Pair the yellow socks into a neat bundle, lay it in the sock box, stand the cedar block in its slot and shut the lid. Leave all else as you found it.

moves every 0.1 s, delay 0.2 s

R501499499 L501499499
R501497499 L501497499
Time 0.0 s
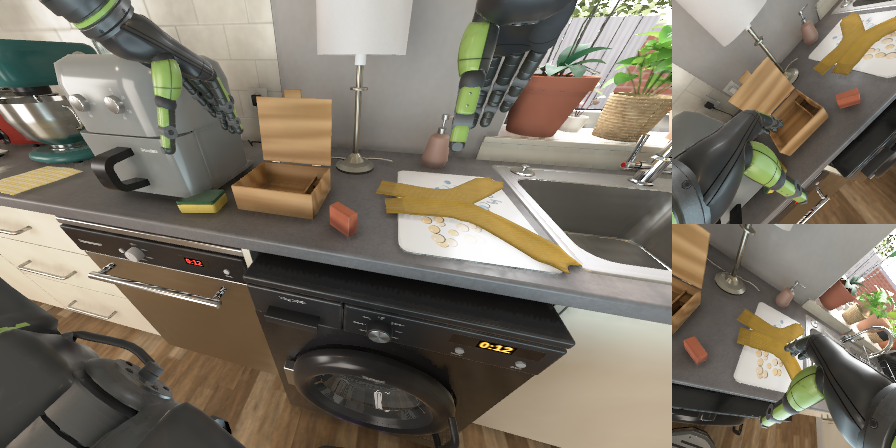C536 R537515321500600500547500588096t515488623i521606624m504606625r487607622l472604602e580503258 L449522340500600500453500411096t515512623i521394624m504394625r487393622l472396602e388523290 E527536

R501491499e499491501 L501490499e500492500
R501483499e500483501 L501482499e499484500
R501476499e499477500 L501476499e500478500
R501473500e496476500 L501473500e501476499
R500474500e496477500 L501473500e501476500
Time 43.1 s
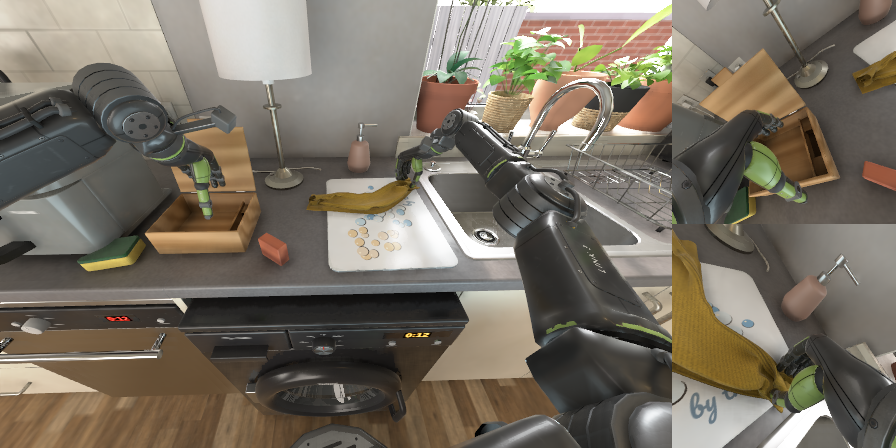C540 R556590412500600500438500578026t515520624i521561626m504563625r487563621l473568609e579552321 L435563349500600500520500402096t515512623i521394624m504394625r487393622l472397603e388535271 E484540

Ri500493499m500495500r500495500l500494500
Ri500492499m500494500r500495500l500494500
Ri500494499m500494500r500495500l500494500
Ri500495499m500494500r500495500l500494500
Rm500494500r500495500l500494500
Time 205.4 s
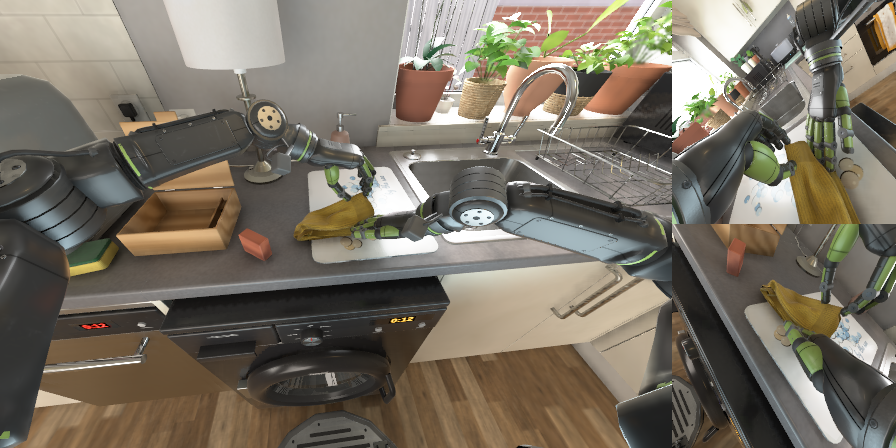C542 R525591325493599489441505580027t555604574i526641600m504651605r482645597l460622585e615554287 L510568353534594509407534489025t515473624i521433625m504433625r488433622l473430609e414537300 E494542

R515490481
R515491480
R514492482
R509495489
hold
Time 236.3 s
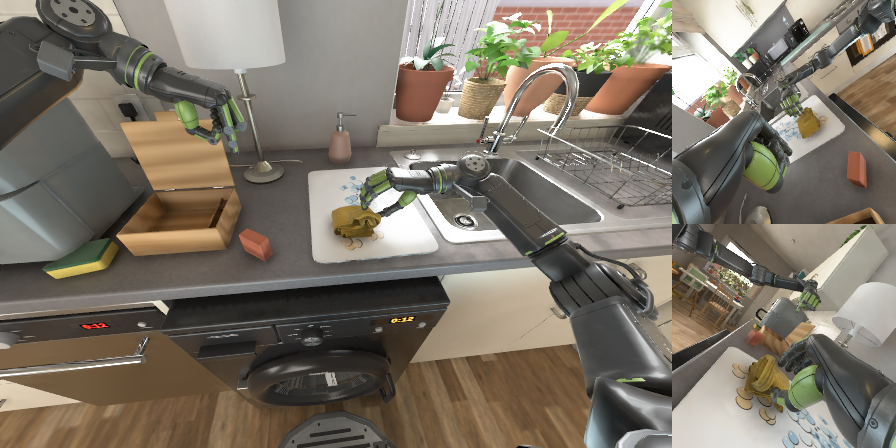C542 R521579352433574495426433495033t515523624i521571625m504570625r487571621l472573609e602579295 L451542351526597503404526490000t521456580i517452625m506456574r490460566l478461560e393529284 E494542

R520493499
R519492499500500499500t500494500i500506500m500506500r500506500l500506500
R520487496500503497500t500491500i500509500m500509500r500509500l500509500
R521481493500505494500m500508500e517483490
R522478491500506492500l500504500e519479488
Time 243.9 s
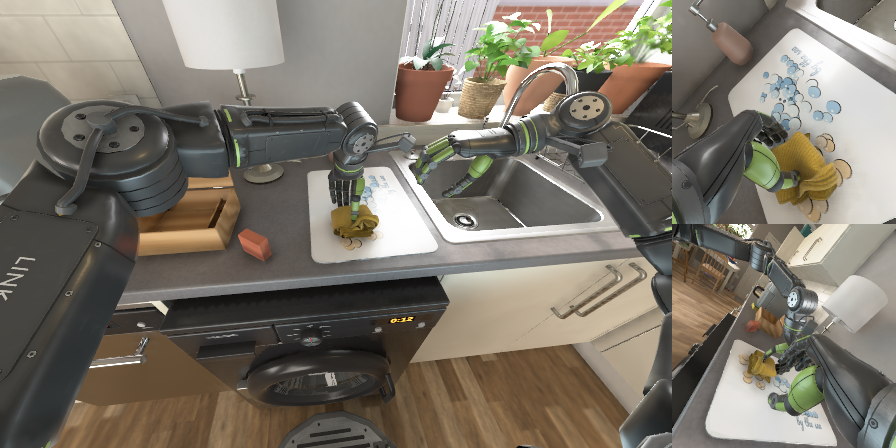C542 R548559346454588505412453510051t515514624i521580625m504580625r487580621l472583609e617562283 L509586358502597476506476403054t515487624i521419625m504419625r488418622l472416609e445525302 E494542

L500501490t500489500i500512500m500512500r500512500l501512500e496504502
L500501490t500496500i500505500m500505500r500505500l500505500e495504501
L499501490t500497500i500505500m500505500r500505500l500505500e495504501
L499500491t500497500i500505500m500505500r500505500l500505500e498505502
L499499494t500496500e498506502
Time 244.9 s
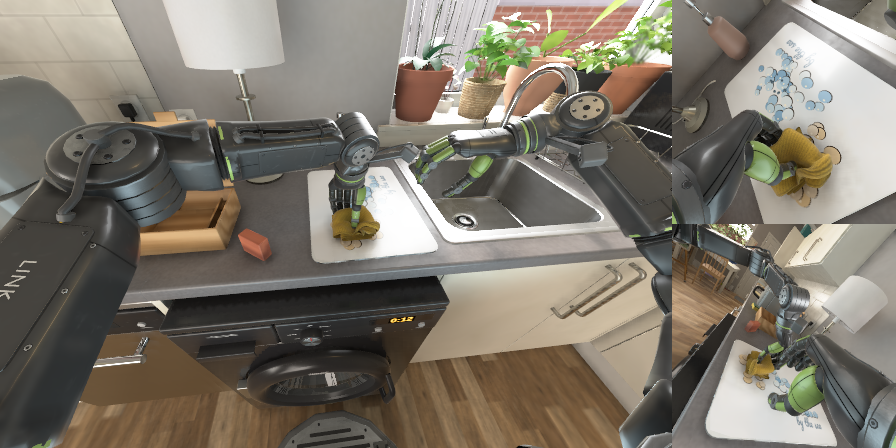C542 R548559346454588505412453510051t515514624i521580625m504580625r487580621l472583609e617562283 L509587353502597476506476403021t515473625i521437626m504438626r488438622l472437609e441530304 E494542

Li500508499m500507499r500506499l500505500
Li500507499m500507499r500506500l500505500
Li500507499m500507499r500505500l500505500
Li500507499m500507499r500506500l501506500
Li500507498m500507498r500505499
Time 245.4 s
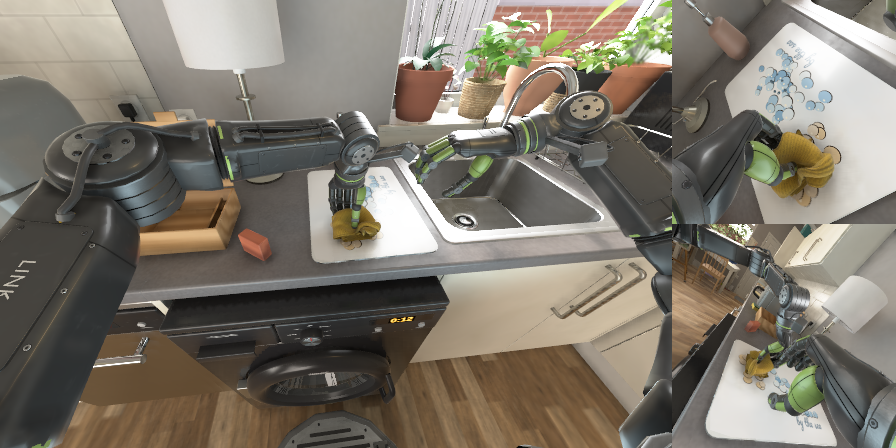C542 R548559346454588505412453510051t515514624i521580625m504580625r487580621l472583609e617562283 L509587353502597476506476403015t515475625i521444626m504445626r487446622l472445609e441529304 E494542

Lt500489498i499505498m501504498
Lt501476494i499510496m501507496
Lt503465488i498516493m501509494
Lt503462486i498518492m501511494
hold
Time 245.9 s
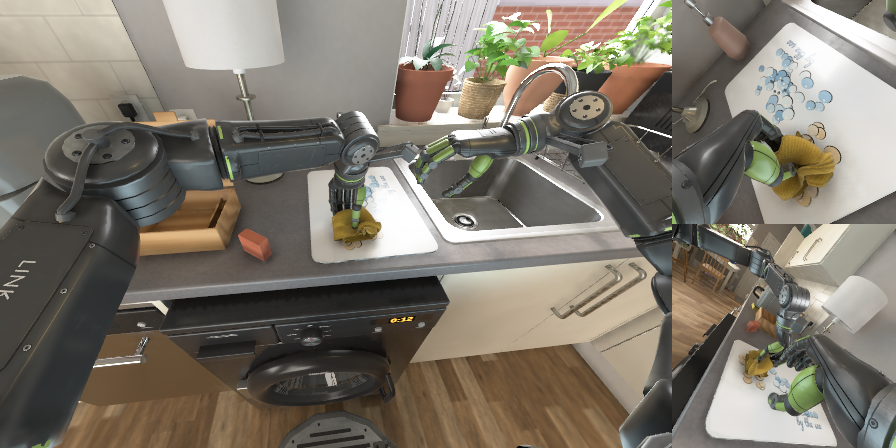C542 R548559346454588505412453510051t515514624i521580625m504580625r487580621l472583609e617562283 L509587353502597476506476403012t515475625i521449626m504449626r487452622l473451609e441529304 E494542

Lt503463486
Li497518492m501512494
Lm501513494
L499499499t504463485i497519491
L499496499t504462485i497519491
L499494499500500501500
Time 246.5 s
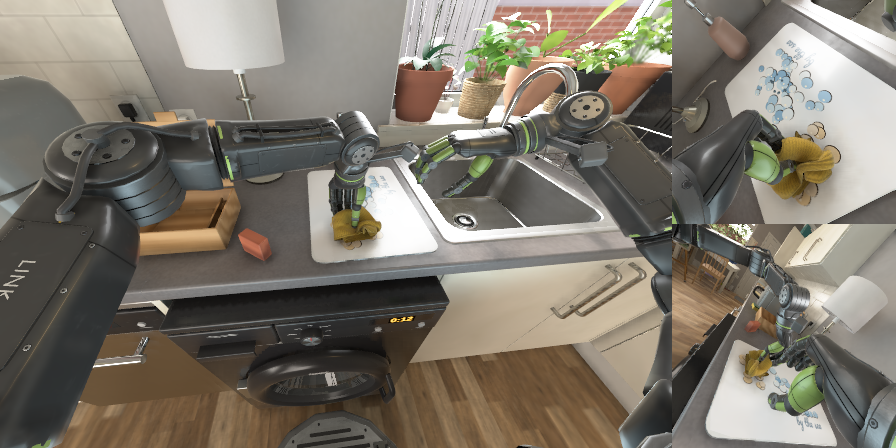C542 R548559346454588505412453510051t515514624i521580625m504580625r487580621l472583609e617562283 L509587353502597476506476403008t515473625i522450625m505449627r487452622l473451609e441529304 E494542

L499493499
L499490499t503461485
L498485499
L498481498
L498480498
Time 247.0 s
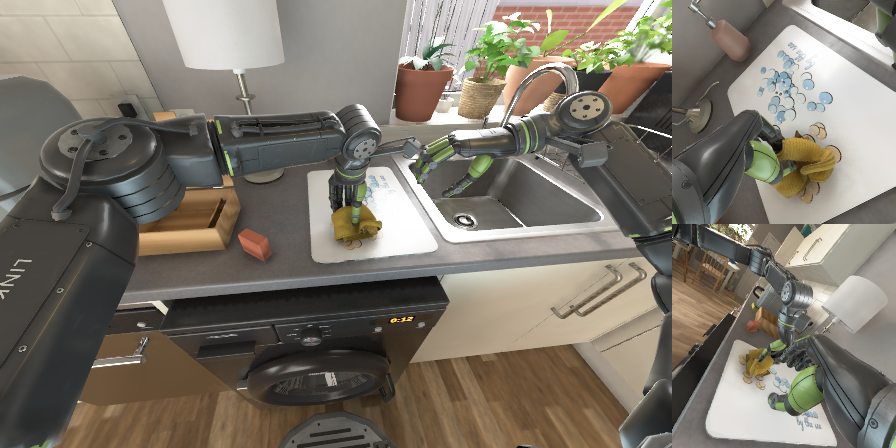C542 R548559346454588505412453510051t515514624i521580625m504580625r487580621l472583609e617562283 L509584353501597476506476403007t516472625i522451625m505449627r487452622l473451609e442528303 E494542

L497480498
L497480499
L497483499
hold
hold
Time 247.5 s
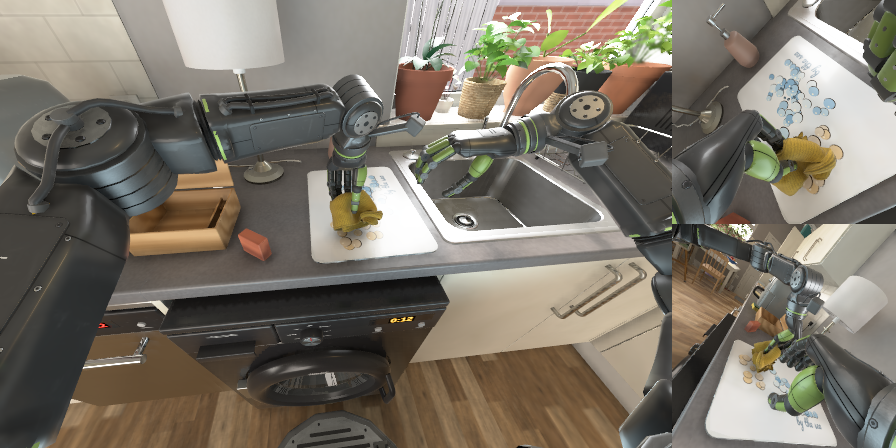C542 R548559346454588505412453510051t515514624i521580625m504580625r487580621l472583609e617562283 L508574353501597476506476403007t516472626i522451625m505449627r487452622l473451609e441524302 E494542

hold
hold
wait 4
L488492499
L477485499
L471482499
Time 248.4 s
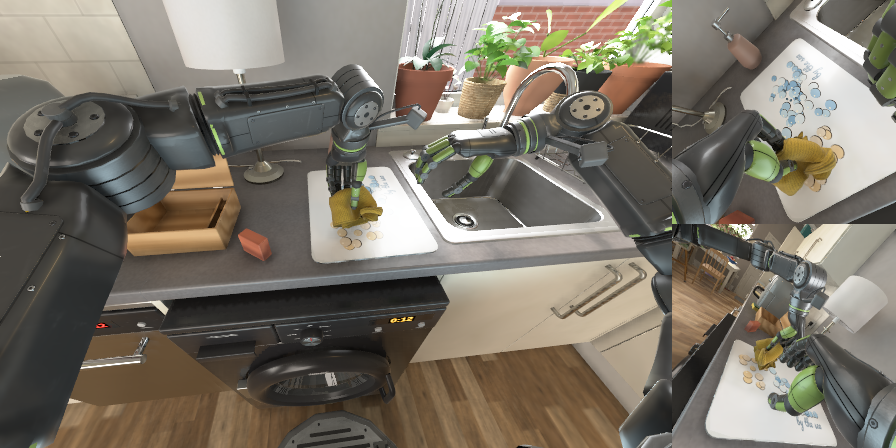C542 R548559346454588505412453510051t515514624i521580625m504580625r487580621l472583609e617562283 L508573353501597476506476403007t516472626i522451625m505449627r487452622l473451609e442523301 E494542

L471482499
L472482499e480491493
L471484497e479492492
L465488496e473496492
L459493496e468500491
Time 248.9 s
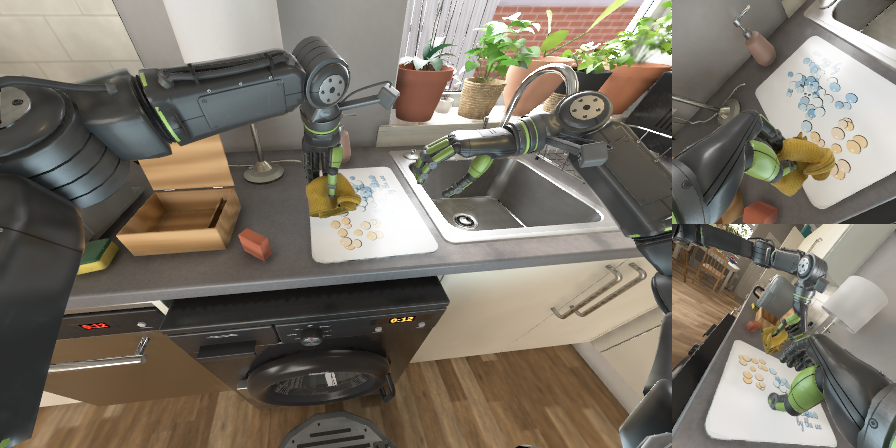C542 R548559346454588505412453510051t515514624i521580625m504580625r487580621l472583609e617562283 L495564353501597476506476403007t516472626i522451625m505449627r487452622l473451609e430520299 E494542

L455494497500499499500e465500488
L454495497
L455494497500499500500
L456494498500499501500
L456494498
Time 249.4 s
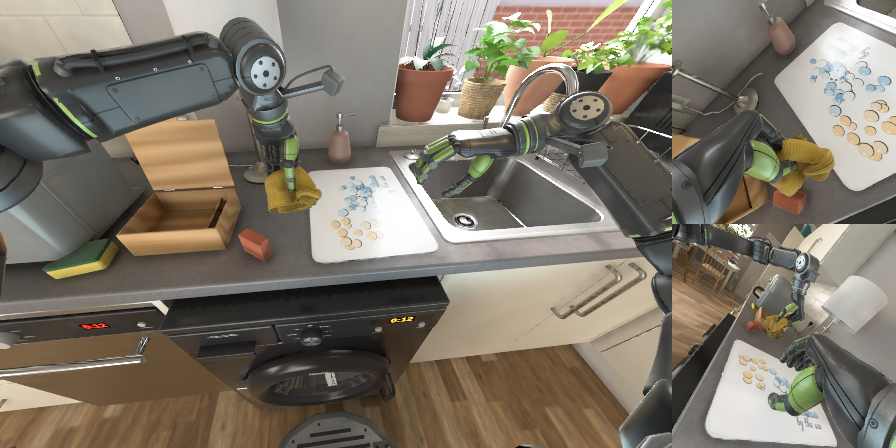C542 R549559346454588505412453510051t515514624i521580625m504580625r487580621l472583609e617562283 L473560352502597476506476403007t516472626i522451625m505449627r487452622l473451609e413519293 E494542

L455495497500499500500
L454495497e474503482
L455495497500499500500
L459497497
L462501497
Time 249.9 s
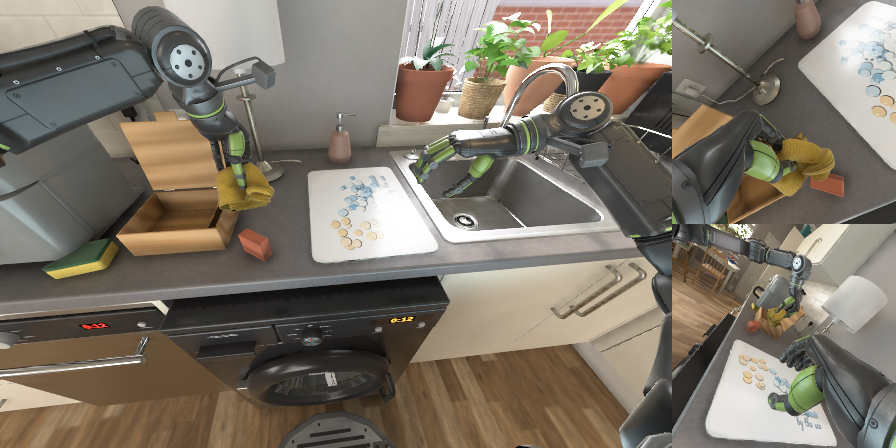C542 R549559346454588505412453510051t515514624i521580625m504580625r487580621l472583609e617562283 L449558351502597477508477403007t516472626i522451625m505449627r487452622l473451609e397521285 E494542

L464502497
L465501498
L465501498e486505487
L464502499e487504486
L464501499
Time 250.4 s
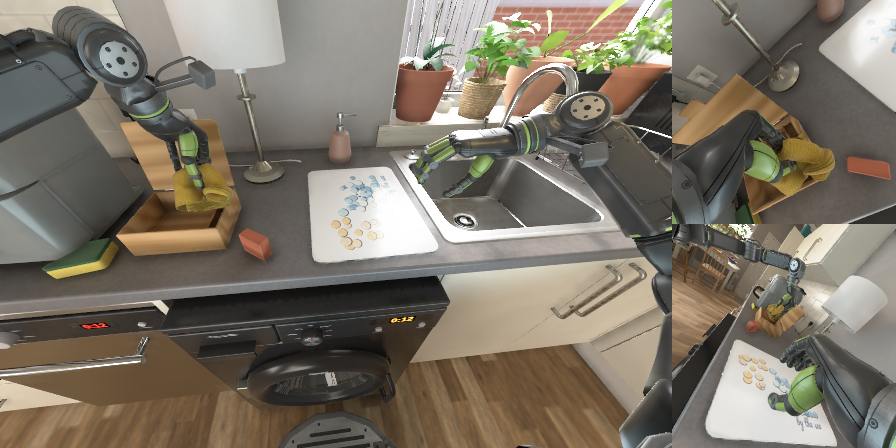C542 R549559346454588505412453510051t515514624i521580625m504580625r487580621l472583609e617562283 L429558350503597477508477403007t516472626i522451625m505449627r487452622l473451609e387525277 E494542

L466501499
L474503499
L480507499
L483509500
L483508501
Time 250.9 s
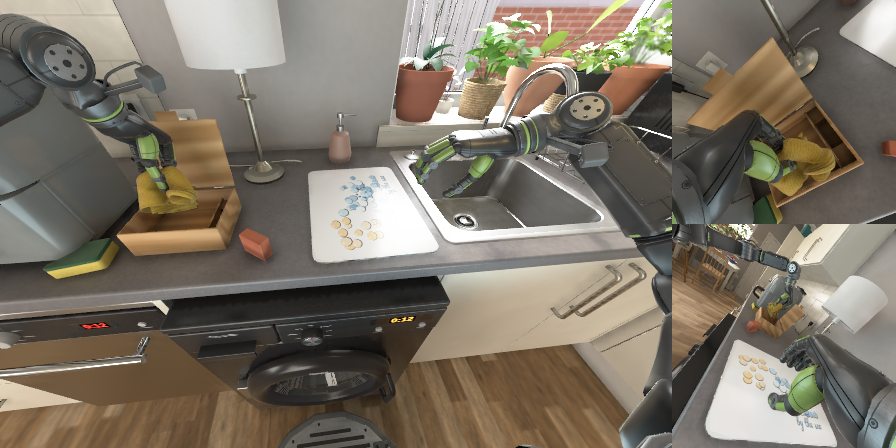C542 R549559346454589505412453510051t515514624i521580625m504580625r487580621l472583609e617562283 L412560351503597477509476403007t516472626i522451625m505449627r487452622l473451609e381528272 E494542

L489505500
hold
hold
hold
hold
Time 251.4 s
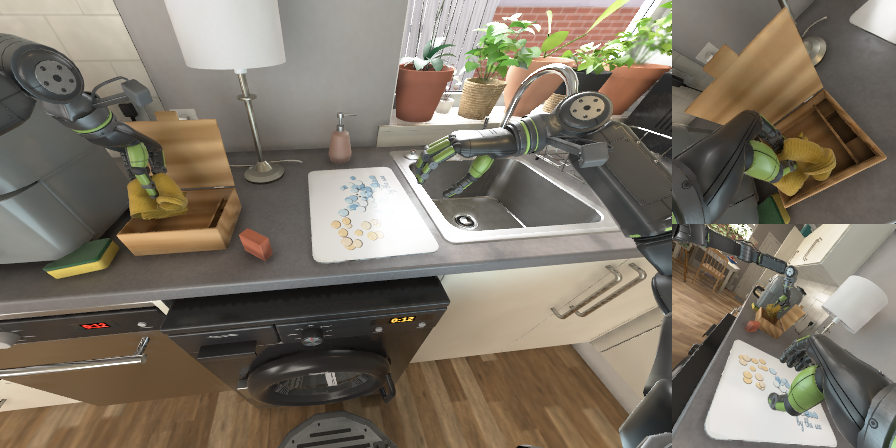C542 R549559346454589505412453510051t515514624i521580625m504580625r487580621l472583609e618562283 L405564351503597477509476403007t516472626i522451625m505449627r487452622l473451609e379531270 E494542

hold
L501499499
L502499499
hold
hold
hold
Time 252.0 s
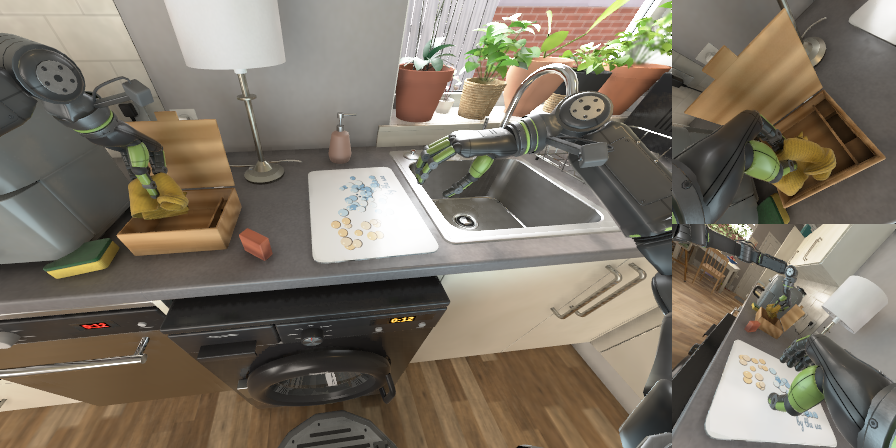C542 R549559346454589505412453510051t515514624i521580625m504580625r487580621l472583609e617562283 L406564351502597477509477403007t516472626i522451625m505449627r487452622l473451609e379531270 E494542

L502507499501500500500
L504515499
L505518500
L505519500
L503520500
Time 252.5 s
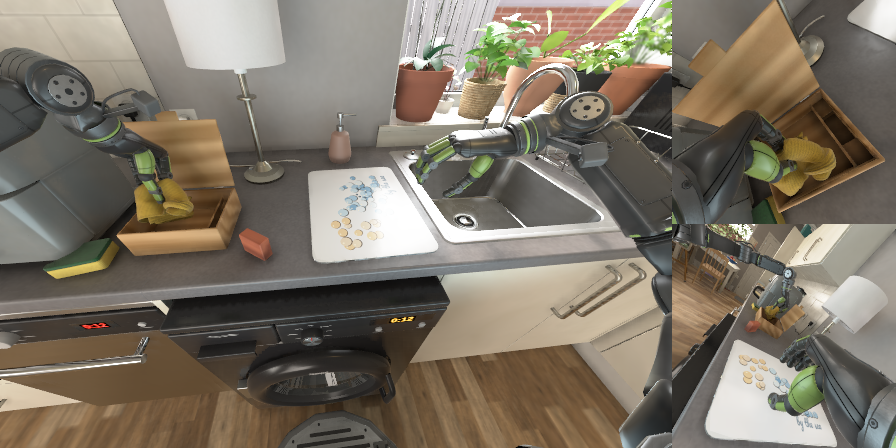C542 R549559346454589505412453510051t515514624i521580625m504580625r487580621l472583609e617562283 L407568351502597477509477403007t516472626i522451625m505449627r487452622l473451609e379533270 E494542

L501521500e498505499
L498516500501500500500
L496512501
L495511502
L495511502
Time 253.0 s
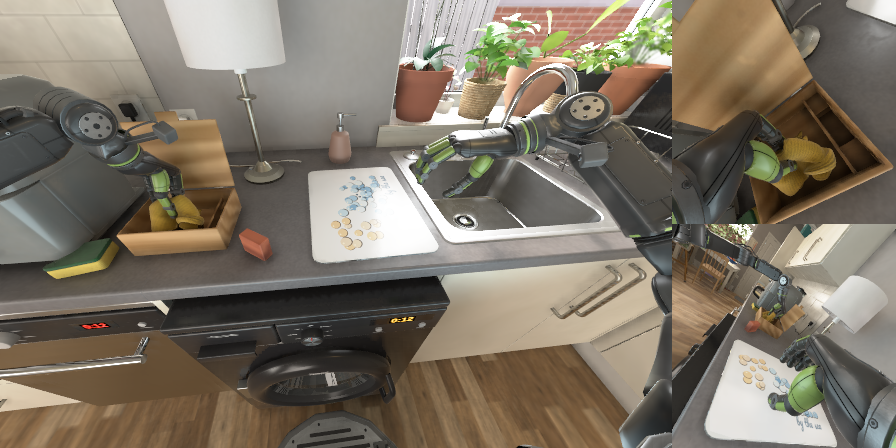C542 R549559346454589505412453510051t515514624i521580625m504580625r487580621l472583609e617562283 L408578352502598478508478403007t516472626i522451625m505449627r487452622l473451609e378536269 E494542

L495510501
L495509501
L495508502
L496507502
L498505501
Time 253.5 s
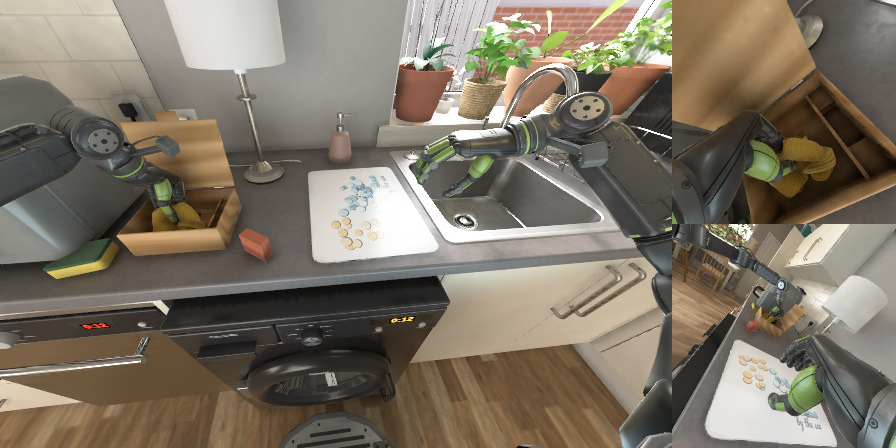C542 R549559346454589505412453510051t515514624i521580625m504580625r487580621l472583609e617562283 L405584353502598478508478403007t516472626i522451625m505449627r487452622l473451609e377539269 E494542

hold
hold
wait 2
L500499500503499501500
L500499501505499501500t502470490i498512495m499508495r500498500l499497500
L499499502505500500500t500491497i499493500m498490499r500487501l498484501
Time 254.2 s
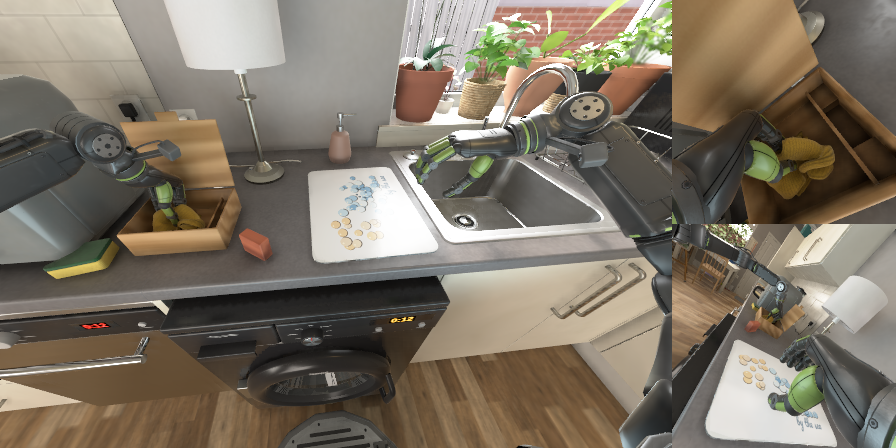C542 R549559346454589505412453510051t515514624i521580625m504580625r487580621l472583609e617562283 L404586354502598478508478403007t516472626i522450625m505449627r487452622l473451609e377540270 E494542

L499499503504500500500t499508499i499479501m499479498r499478500l499476501
L499499503504500500500t499512499i498477499r500477499l500481500
L500498502503500501500t500513499i498480498m501485498r501486499l501492499
L500493501502500501500t500508499i500492499m501493499l501494499
L500488500501500500500i500499500m500495500
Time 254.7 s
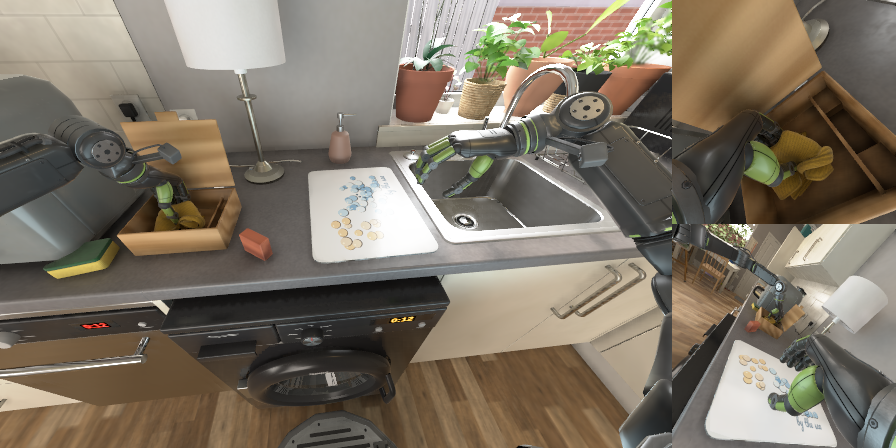C542 R549559346454589505412453510051t515514624i521580625m504580625r487580621l472583609e617562283 L404586356502599486509486401031t515477625i521432626m504431626r486431622l471429610e376540268 E494542

L500487500t500501500m500497500
L501488499t500497500i500499500r500503500l500502500
L501488499t501490500i500502500m500502500
L500489499t501484499i500505500m500504500r500503500
L499493499t500498500i500502500m500500501
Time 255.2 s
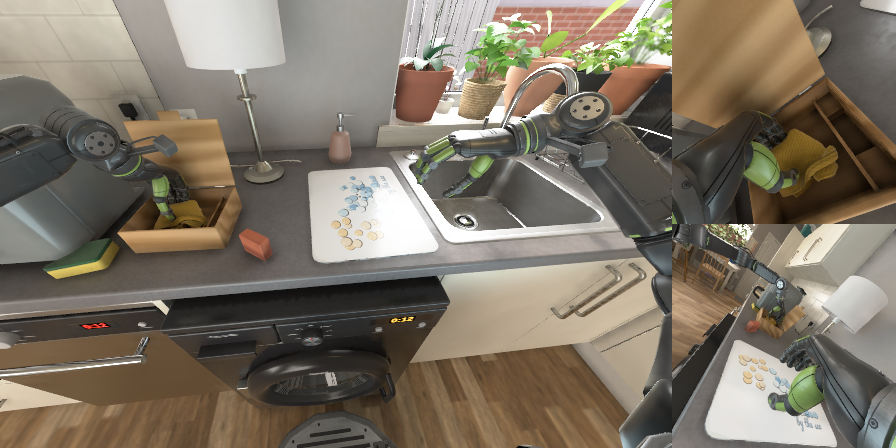C542 R549559346454589505412453510051t515514624i521580625m504580625r487580621l472583609e617562283 L404581357501599487509487401045t515484624i521424625m504423625r488426621l472424609e376539268 E494542

Lt500506501i500499500m500500501r500497500l500497500
L500499499
L500499499m500501500
Lt500501500
hold
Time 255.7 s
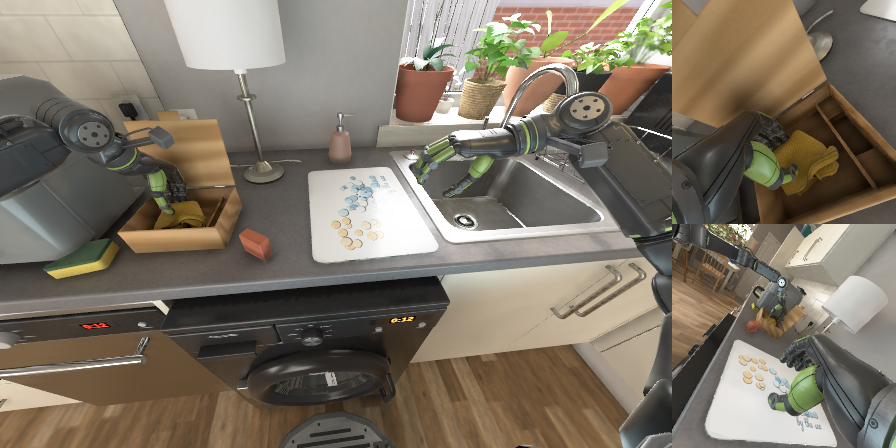C542 R549559346454589505412453510051t515514624i521580625m504580625r487580621l472583609e617562283 L404579357501599487509487401040t515480624i521426625m504425626r488426621l472424609e376538268 E494542

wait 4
L500489498
L500479498e503490501
L501475497e503488500
L501476496501501500500t500503500i500497500m500497500r500497500l500497500
L506478493502504500500
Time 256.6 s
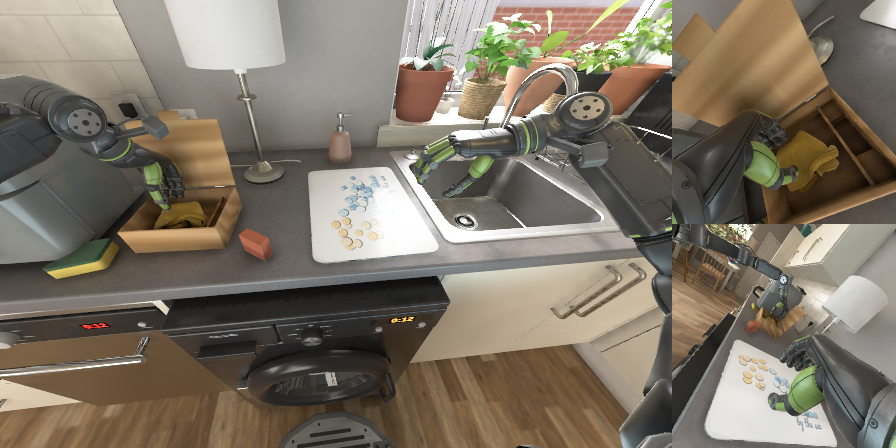C542 R549559346454589505412453510051t515514624i521580625m504580625r487580621l472583609e617562283 L404573356501599488509487401040t515481624i521425625m504425626r487425621l472423609e377536268 E494542

L512479488502507500500
L516479486503509500500r500499500
L517479486503509500500
L518480486503509500500
L517481487503509500500
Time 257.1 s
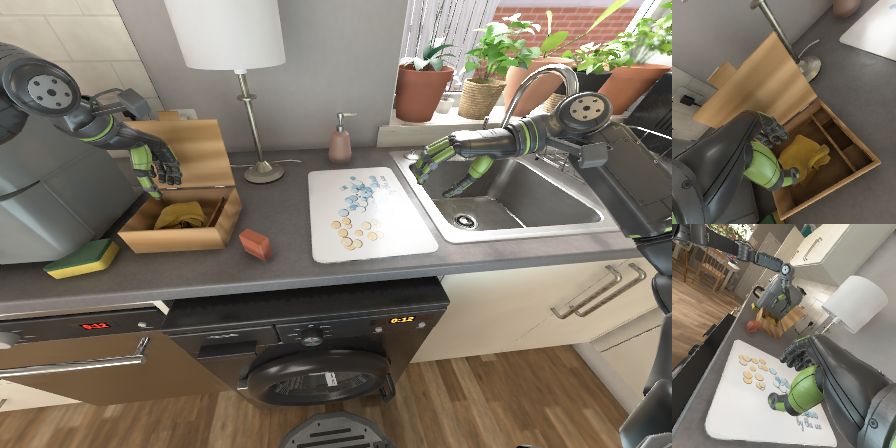C542 R549559346454589505412453510051t515514624i521580625m504580625r487580621l472583609e617562283 L409562352500600492499492400046t515484624i521423625m504422626r487422621l472420609e376533266 E494542

L510488491502506500500
hold
hold
hold
hold
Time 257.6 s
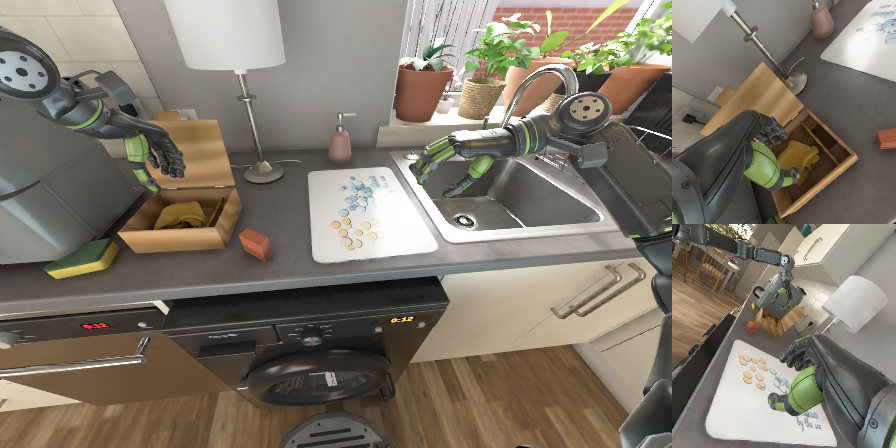C542 R549559346454589505412453510051t515514624i521580625m504580625r487580621l472583609e617562283 L415556348499600495488495401046t515484624i521423625m504422626r487422621l472420609e375532264 E494542

hold
Lt500503501i500495501m500504498r500501500
Lt500512501i498486501m500520487r500513496l501506499
Lt500521500i496478500m501528471r501533477l504524492
Lt500522498i495480498m502526459r502534457l507539472
Lt500516497i497487497m502513466r505520455l506530456
Lm501504481r501503473l503511464
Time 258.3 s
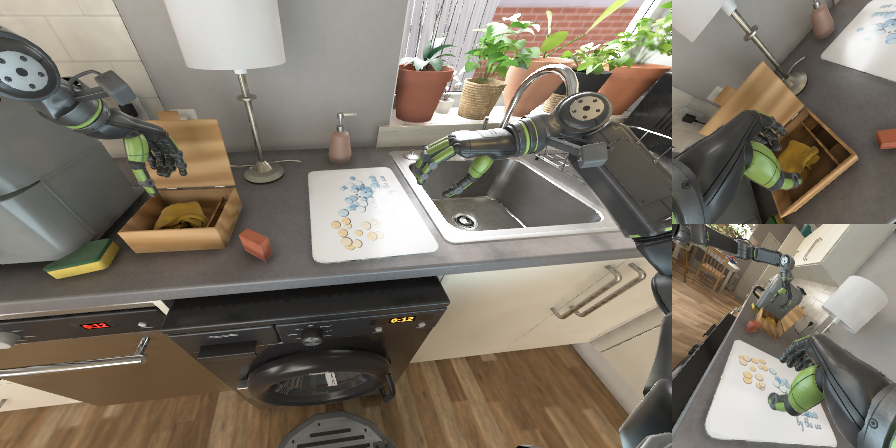C542 R549559346454589505412453510051t515514624i521580625m504580625r487580621l472583609e617562283 L415556348499600495489495401056t515496626i519407627m504443610r485440613l473432607e376532264 E494542

Lt500504499m500501492r500500489l500501481
Lr500500495l500499493
Lm500500499r500501497l501500497
hold
L501499498500499500500t500491502i499504502
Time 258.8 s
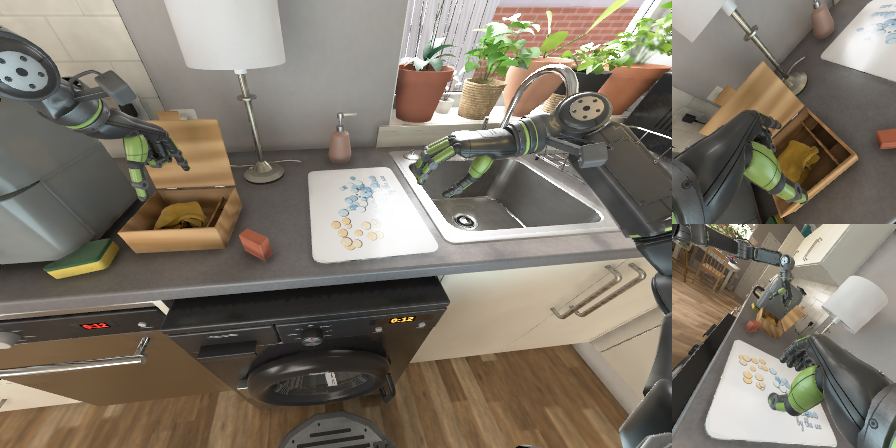C542 R549559346454589505412453510051t515514624i521580625m504580625r487580621l472583609e617562283 L415556348499600495489495401072t515512623i516394624m506457574r490459567l478461561e376532264 E494542

L508500495501493499500
L517502493502487498500i500505501e502493499
L521503492502483497500t500496501i500506502
L522503492502483497500t500492501i500510502m500500498r500500498l500500499
L522503492502483497500t500499500i500503500m500500499r499500500l501500500
